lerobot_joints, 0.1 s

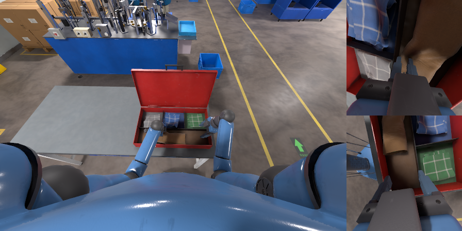R joints 12 1 110 26 -112 -92, 432 -200 937, 4 41 -91, 100 -3 3, 75. L joints -20 0 95 -5 -80 -71, 473 96 833, 27 0 -96, -96 2 -27, 18. Torso joints 759. Base. Head 0 58. Camera 98 0 1671, 53 0 -85, 0 -100 0
{"right_j1.pos": 12.4, "right_j2.pos": 0.8, "right_j3.pos": 110.1, "right_j4.pos": 26.2, "right_j5.pos": -111.9, "right_j6.pos": -91.5, "right_grip.pos": 80, "left_j1.pos": -19.6, "left_j2.pos": -0.4, "left_j3.pos": 94.9, "left_j4.pos": -5.1, "left_j5.pos": -79.9, "left_j6.pos": -71.3, "left_grip.pos": 19, "t1.pos": 759.2, "forward.pos": 0.0, "left.pos": 0.0, "turn_left.pos": 0.0, "pan.pos": -0.1, "tilt.pos": 58.0}

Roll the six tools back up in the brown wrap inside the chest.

{"right_j1.pos": 12.4, "right_j2.pos": 0.9, "right_j3.pos": 110.1, "right_j4.pos": 26.2, "right_j5.pos": -111.9, "right_j6.pos": -91.5, "right_grip.pos": 80, "left_j1.pos": -19.2, "left_j2.pos": 0.9, "left_j3.pos": 93.6, "left_j4.pos": -4.3, "left_j5.pos": -81.7, "left_j6.pos": -71.8, "left_grip.pos": 19, "t1.pos": 759.1, "forward.pos": 0.0, "left.pos": 0.1, "turn_left.pos": 0.0, "pan.pos": 0.0, "tilt.pos": 58.0}
